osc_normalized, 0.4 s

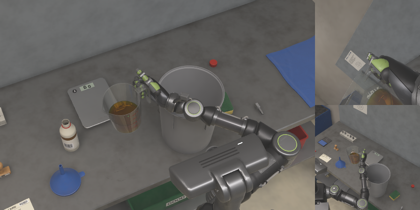R 445 -378 401, 81 58 10, 58 -81 5, 0, tips 54 90 72, 25 53 67, 6 55 63, -14 52 60, -33 49 57. Camera 42 505 1637, 20 -56 -81, -94 -33 0

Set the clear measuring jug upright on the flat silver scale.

[-0.290, -0.396, 0.229, -0.161, 0.091, 0.006, 1.00, 0.036, -0.016, 0.006, 0.005, -0.005, -0.007, 0.000, -0.003, -0.007, 0.000, -0.001, -0.008, 0.000, 0.000, -0.007]
